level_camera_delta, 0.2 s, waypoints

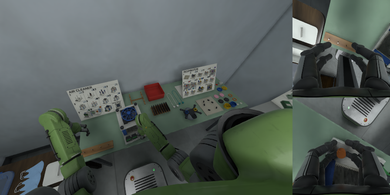R -17 850 284, 3 100 -3, -66 0 -75, 18, tips 18 -17 147, 18 17 147, -18 17 147, -18 -18 147. L -428 678 215, 0 100 0, 77 0 63, 51, tips 18 33 147, 18 -33 147, -18 -33 147, -18 33 146. Base. Head -17 52. Camera 888, 0 78 62, 100 0 0

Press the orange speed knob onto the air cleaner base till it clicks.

R499499501500500500501t500500500i500500500m500484494r500517494 L500500500500500500499t500500500i500500500m500500500r500500500 B500500500
